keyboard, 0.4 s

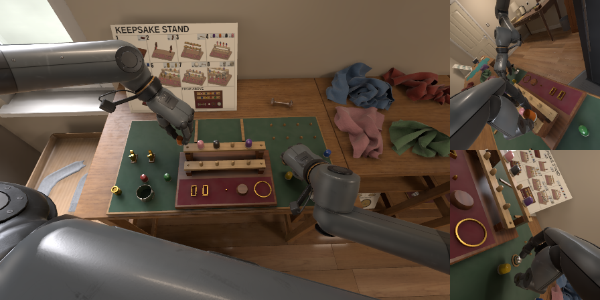R 206 560 289, 28 93 25, -47 -10 88, 16, tips 16 24 124, 26 69 125, 6 44 74, -13 40 67. L -122 470 336, 0 100 -1, -94 0 33, 5, tips 16 -32 123, 25 -62 125, 6 -45 65, -13 -42 58. Base. Head 14 58. Camera 635, 0 85 53, 100 0 0

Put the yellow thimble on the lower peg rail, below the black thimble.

L> d91 r3 w7 e8 x5
